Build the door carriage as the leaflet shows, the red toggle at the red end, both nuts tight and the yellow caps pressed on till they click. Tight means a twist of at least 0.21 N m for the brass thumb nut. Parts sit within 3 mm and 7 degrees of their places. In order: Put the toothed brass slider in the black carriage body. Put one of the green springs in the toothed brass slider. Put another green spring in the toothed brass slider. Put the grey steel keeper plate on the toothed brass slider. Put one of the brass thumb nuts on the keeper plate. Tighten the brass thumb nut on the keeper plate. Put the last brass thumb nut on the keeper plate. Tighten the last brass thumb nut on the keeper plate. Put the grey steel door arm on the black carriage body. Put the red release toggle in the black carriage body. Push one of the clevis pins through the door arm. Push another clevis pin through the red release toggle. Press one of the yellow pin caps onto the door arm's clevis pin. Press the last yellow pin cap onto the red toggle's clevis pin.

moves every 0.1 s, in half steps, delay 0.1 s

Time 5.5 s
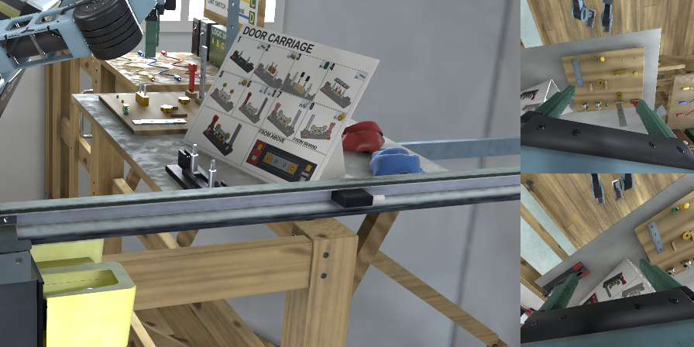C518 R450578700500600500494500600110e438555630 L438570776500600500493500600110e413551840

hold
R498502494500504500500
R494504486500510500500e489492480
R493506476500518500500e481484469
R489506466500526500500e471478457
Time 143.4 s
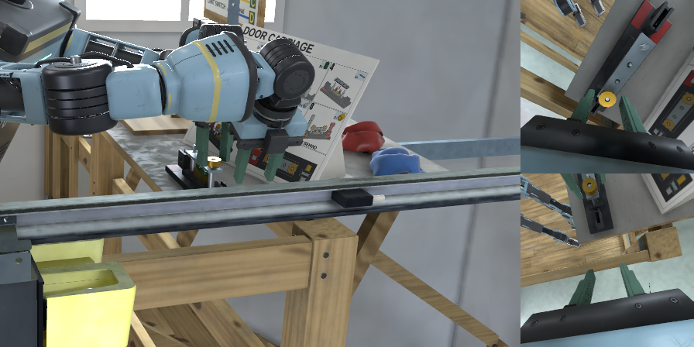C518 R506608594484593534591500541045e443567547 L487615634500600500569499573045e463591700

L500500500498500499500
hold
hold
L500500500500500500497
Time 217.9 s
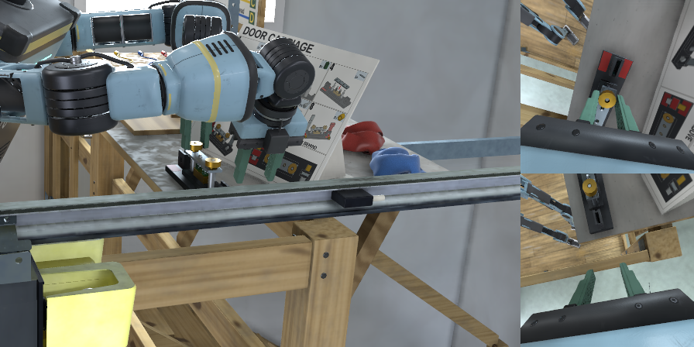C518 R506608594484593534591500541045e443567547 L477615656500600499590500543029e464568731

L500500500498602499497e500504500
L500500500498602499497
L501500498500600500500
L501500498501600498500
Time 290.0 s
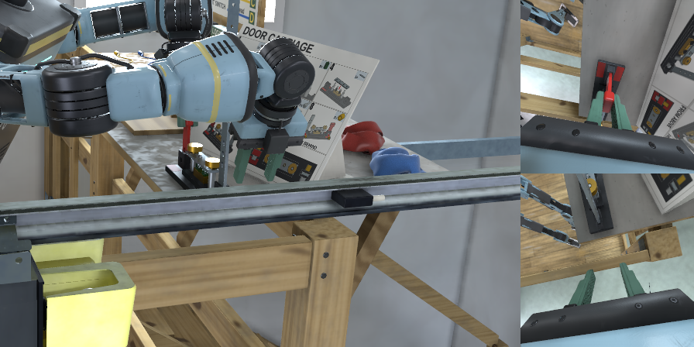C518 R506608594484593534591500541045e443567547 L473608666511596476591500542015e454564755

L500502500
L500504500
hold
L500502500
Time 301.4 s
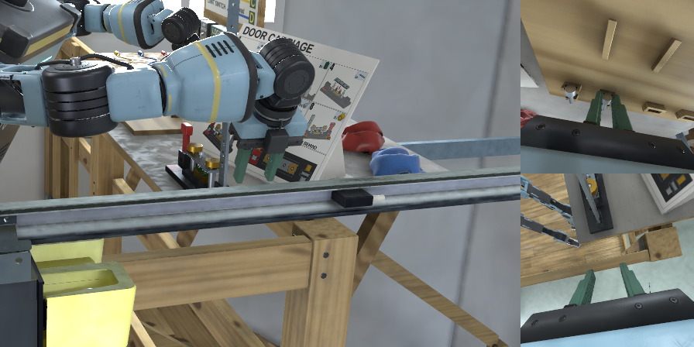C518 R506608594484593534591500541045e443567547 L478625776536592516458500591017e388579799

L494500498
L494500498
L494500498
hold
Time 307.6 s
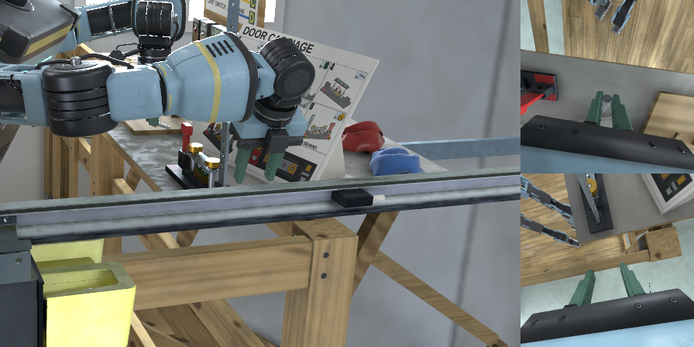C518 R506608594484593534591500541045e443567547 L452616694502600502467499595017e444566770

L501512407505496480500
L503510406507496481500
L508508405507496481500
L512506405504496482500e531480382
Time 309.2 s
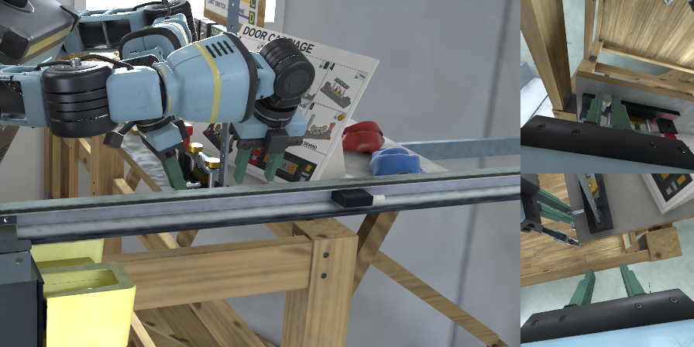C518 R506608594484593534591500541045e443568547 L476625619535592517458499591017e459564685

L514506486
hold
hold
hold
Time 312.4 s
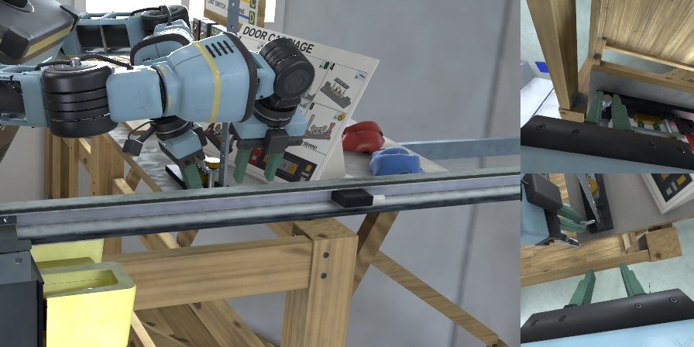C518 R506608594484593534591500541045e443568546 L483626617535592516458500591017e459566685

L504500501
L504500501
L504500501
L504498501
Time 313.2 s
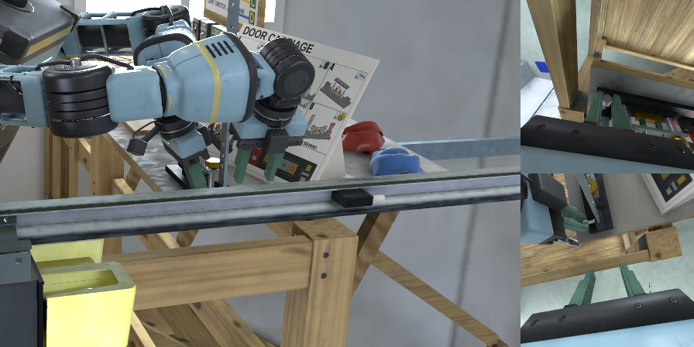C518 R506608594484593534591500541045e443568547 L485626618535592516458500591017e459566686

L504500501
L504500501
L506500502
L506502502
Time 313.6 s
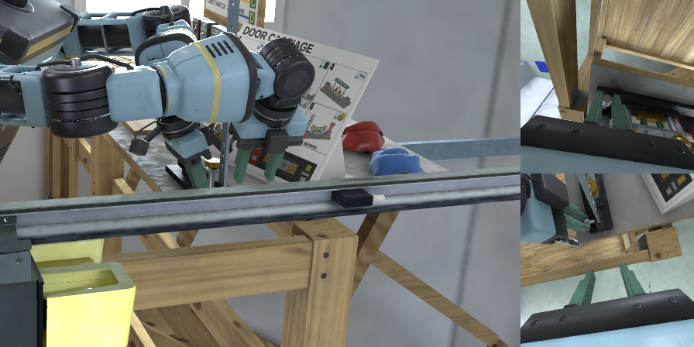C518 R506608594484593534591500541045e443568546 L485626619535592516458500591017e460566686

L504502501
L504500501
L504498501
L504500501
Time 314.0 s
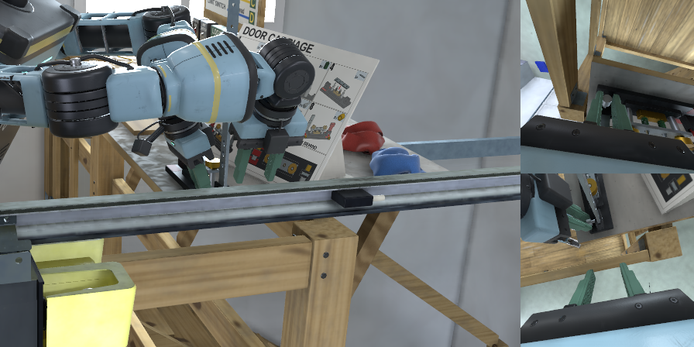C518 R506608594484593534591500541045e443568546 L486626619535592517458500591017e460566687

L504500501
L506500502
hold
L504500501
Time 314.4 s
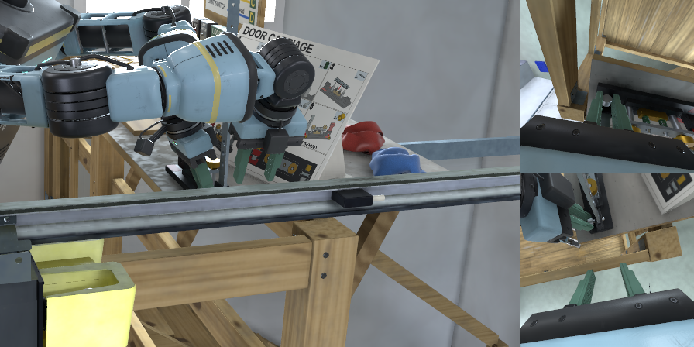C518 R506608594484593534591500541045e443568546 L487626620535592517458500591017e460566687

L504500501
L504500501
L504500501e498490499
Le499494497
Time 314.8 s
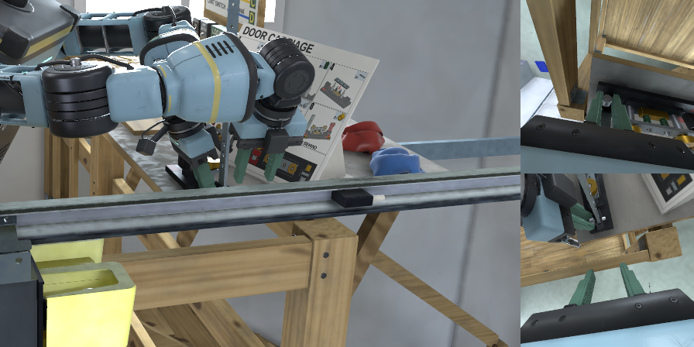C518 R506608594484593534591500541045e443568546 L488626620535592516458500591017e460565687

L502498501
L502500501
L504500501
L504500501
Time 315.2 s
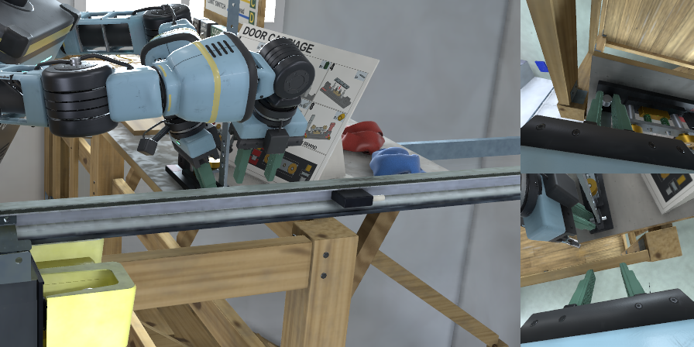C518 R506608594484593534591500541045e443567547 L488626620535592516458500591017e460565687

L504500501
L506500502
hold
L500500500500500500500
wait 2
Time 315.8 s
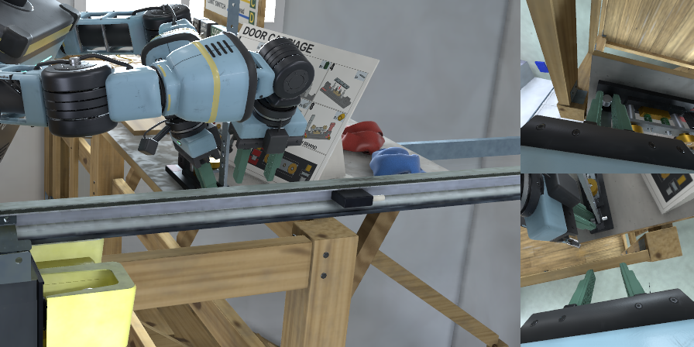C518 R506608594484593534591500541045e443567547 L489626620535592516459499591017e460566687

hold
L502500501
hold
hold
L502500501501500498500
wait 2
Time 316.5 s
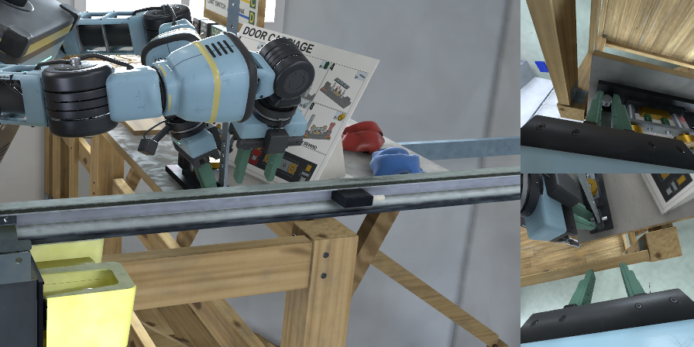C518 R506608594484593534591500541045e443567547 L489626620535592517459499591017e460566687

hold
hold
hold
L504500501
L506500502
hold
L508500503
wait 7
L504500501500500500500
L506500502
L508500503499500497500
hold
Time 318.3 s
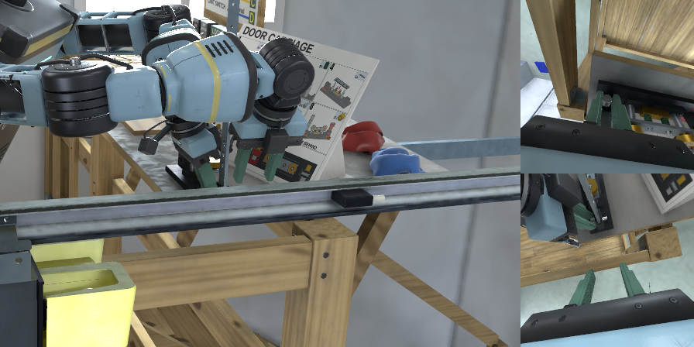C518 R506608594484593534591500541045e443567547 L489626620534592516459499591017e460566688

hold
L506500502
hold
hold
L504500501
hold
hold
hold
hold
hold
hold
hold
hold
L502500501
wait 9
L500498500
L498498499
hold
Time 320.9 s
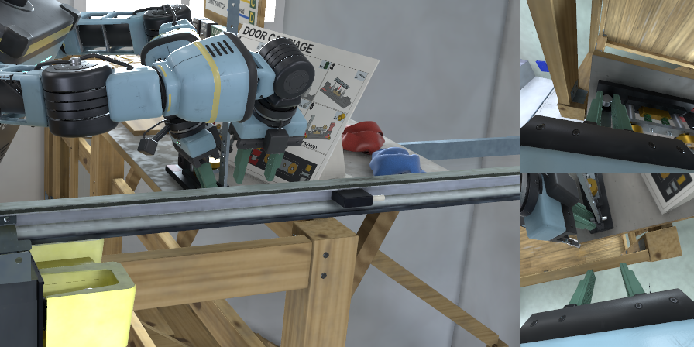C518 R506608594484593534591500541045e443567547 L489626620536592516459500591017e460566688

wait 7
L498500499
L496500499
hold
hold
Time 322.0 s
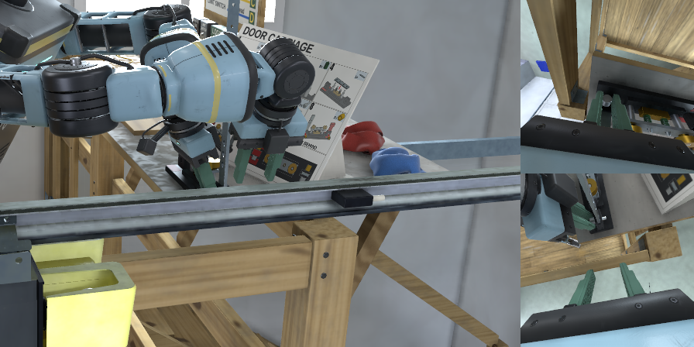C518 R506608594484593534591500541045e443567547 L488626620536592516459500591017e460566688

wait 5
L502500501
hold
L502500501
L502500501
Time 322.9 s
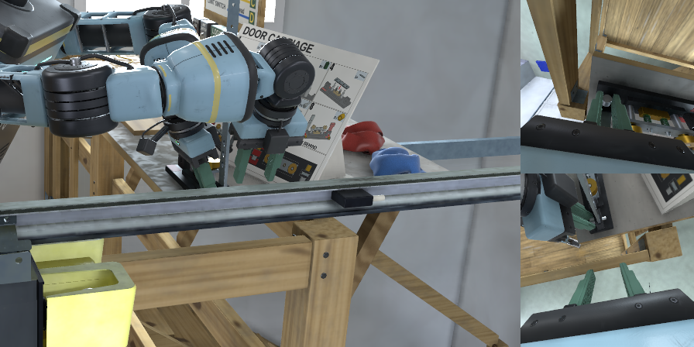C518 R506608594484593534591500541045e443567547 L488626620536592516459500591017e460566688

L504500501
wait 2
L502500501
L504500501
hold
L500500500
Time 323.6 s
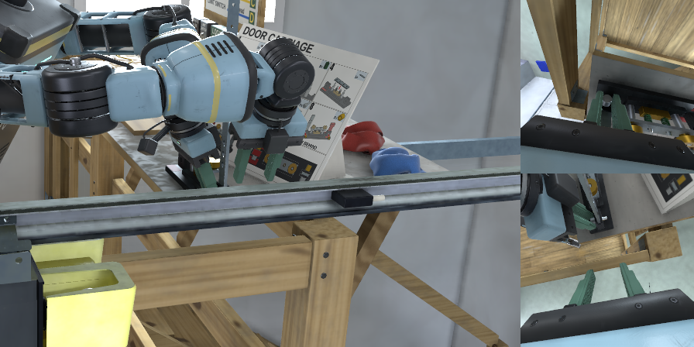C518 R506608594484593534591500541045e443567547 L489626620535592516459500591017e460566688

hold
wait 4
L501500498500500500515
L501500498500500500514
hold
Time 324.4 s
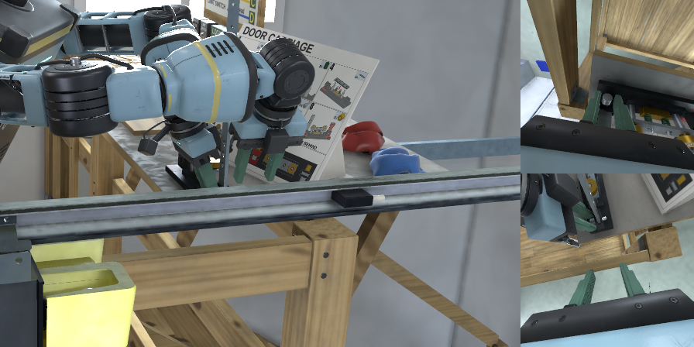C518 R506608594484593534591500541045e443567547 L489626620536592516459500591030e460566688

L500500500
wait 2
L491498497
L479496493
L469494487
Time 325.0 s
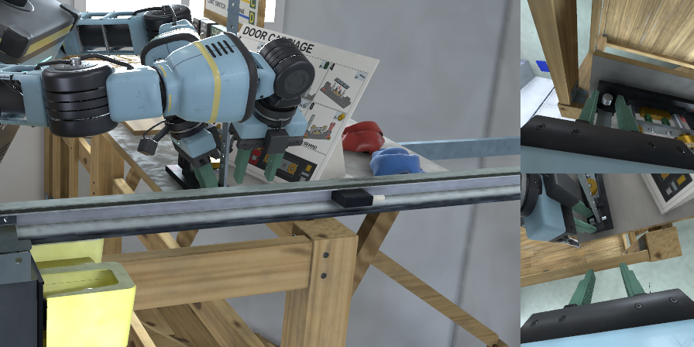C518 R506608594484593534591500541045e443567547 L487625620536592516459500591031e460565687

L465494484
L471494486
L478496490
L489498496
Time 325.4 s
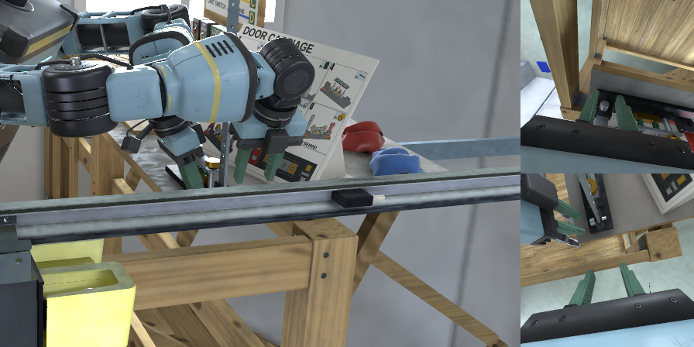C518 R506608594484593534591500541045e443567547 L482624617536592516459500591031e459565685

hold
hold
L489496513499500502500
L477490530499502504500
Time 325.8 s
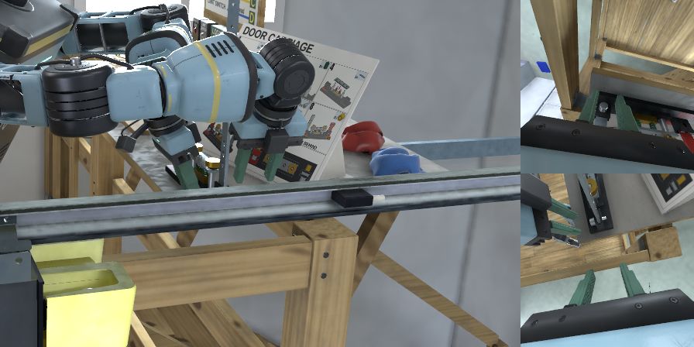C518 R506608594484593534591500541045e443567547 L480624617536592516459500591031e459565686

L466484548499502504500
L455482561498502506500e514476562
L450482569497502508500
L452484576499504508500
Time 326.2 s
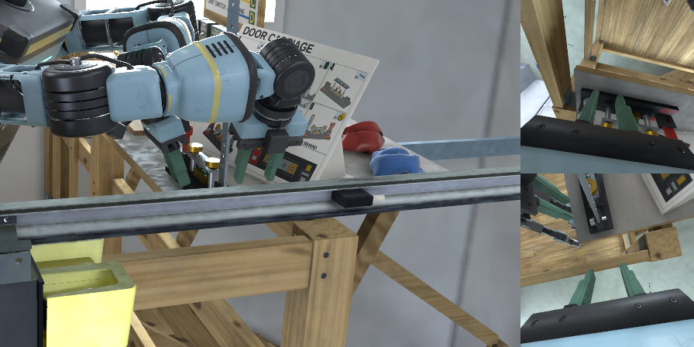C518 R506608594484593534591500541045e443567547 L473621625533593514460500592031e461562694

L456488582499502508500
L460492583497502508500
L460496583497502508500
L459498585499500508500
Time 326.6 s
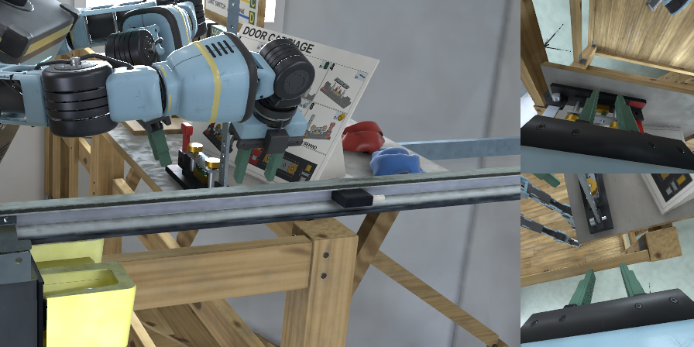C518 R506608594484593534591500541045e443567547 L463618642529595511462500593031e464560712

L461498586499500510500e494498583
L463500587499502510500e490498590
L471498587496502511500
L482496587495502515500
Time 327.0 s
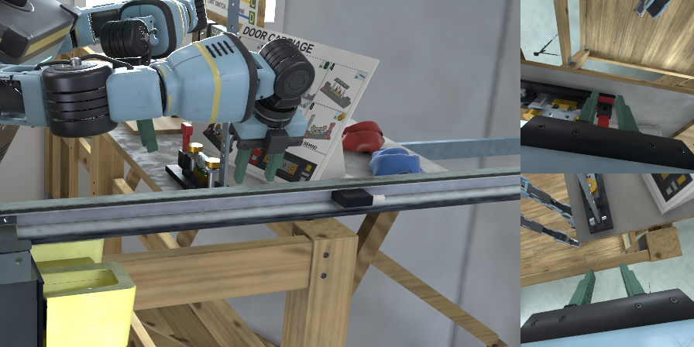C518 R506608594484593534591500541045e443567546 L454618663523597509464500593031e461561736

L490494590495504520500
L494492591495504520500
L495492592495504520500
L497492592494504517500
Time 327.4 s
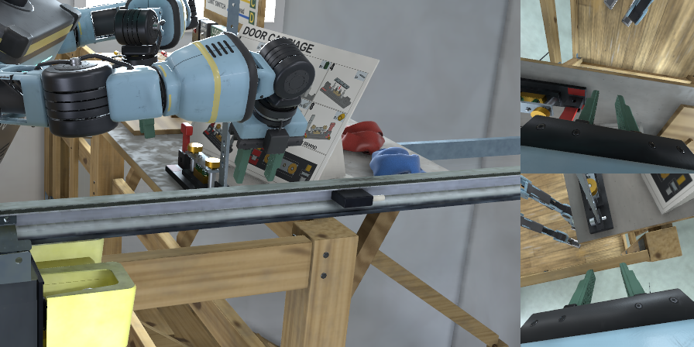C518 R506608594484593534591500541045e443567546 L452617680512599504466500594031e455564754

L497494592495502513500
L500496591499500510500e425514586
L503498588e425510573
L503498588502498501500e422510566
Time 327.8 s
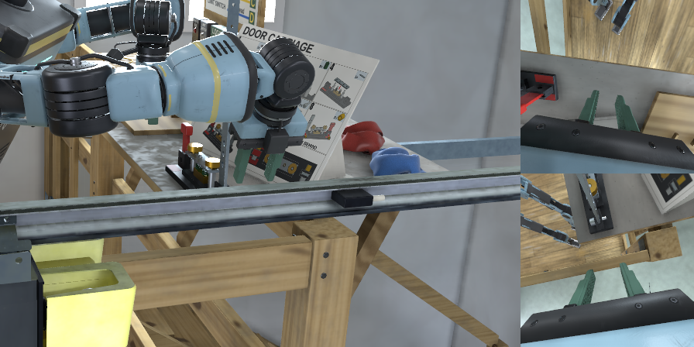C518 R506608594484593534591500541045e443567547 L451615700502600500467500595031e439568775

L500498591501496498500
L499496593
L501498594503498499500
L504498592503496499500
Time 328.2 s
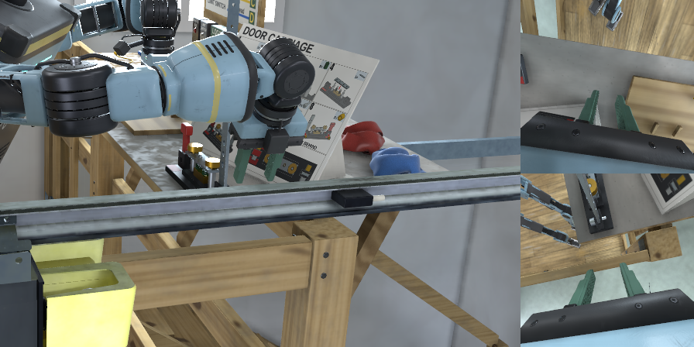C518 R506608594484593534591500541045e443567547 L451615722502600500466500594031e416573792

L507498589501496496500
L512498587502496494500
L529500580506496489500
L552502569509496482500
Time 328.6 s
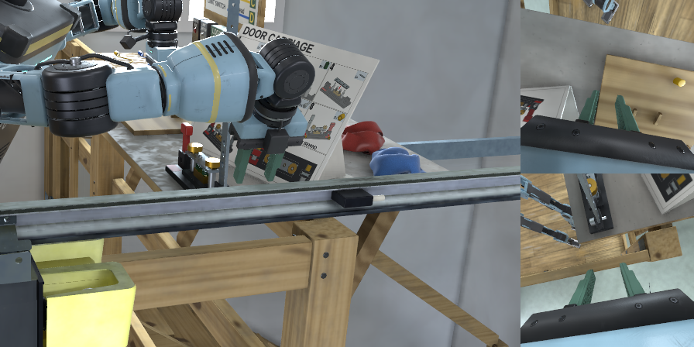C518 R506608594484593534591500541045e443567547 L454614741505600502463500593031e400576797

L573504557510496476500
L585504549512496472500
L586508545514496473500
L582512544512496472500
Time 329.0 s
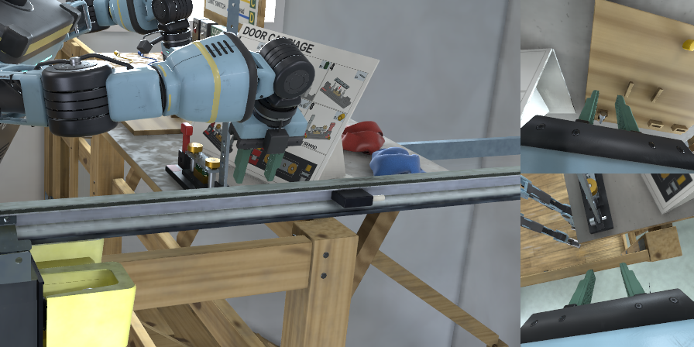C518 R506608594484593534591500541045e443567547 L469615753522597510460500592031e399576797

L570520537510498478500
L554526527505498485500
L537528515503498491500
L523522508
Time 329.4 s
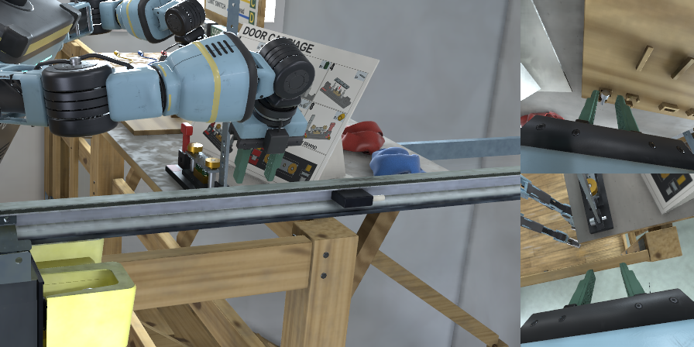C518 R506608594484593534591500541045e443567547 L482620761534593516458500591031e401577797

L512512502
L504504501
hold
hold
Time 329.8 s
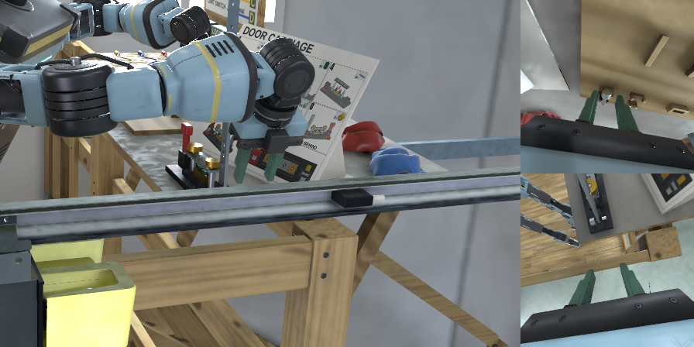C518 R506608594484593534591500541045e443567547 L484622762535592517458500591031e402578797

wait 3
L503502499500500500492
L503506499
L504510499
hold
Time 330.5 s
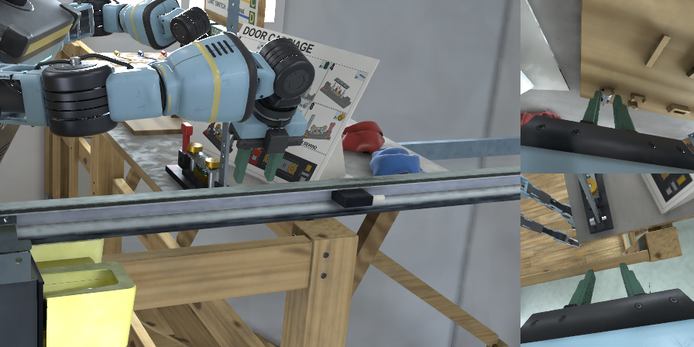C518 R506608594484593534591500541045e443567547 L485623762535592517458500591023e402578797

L500504500
hold
L500502500
L500502500
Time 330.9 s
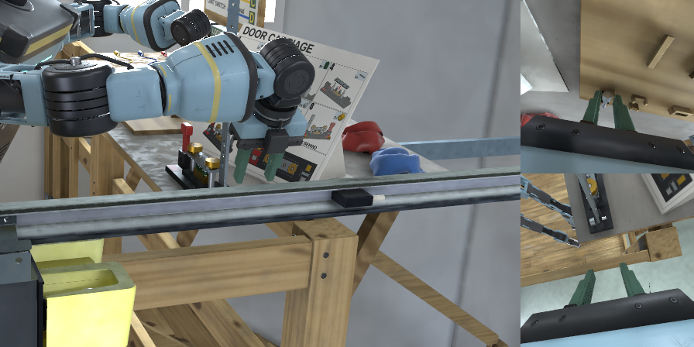C518 R506608594484593534591500541045e443567547 L485624762535592517458500591023e402578796

L500504500
L500504500
L500504500
hold
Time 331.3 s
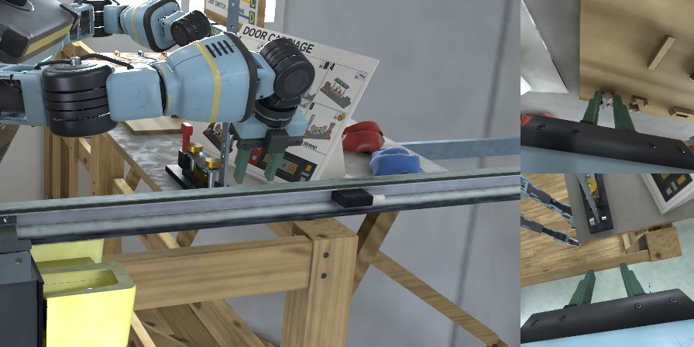C518 R506608594484593534591500541045e443567547 L485624762535592517458500591023e402578796

L500502500
L500502500
L500504500
L500504500
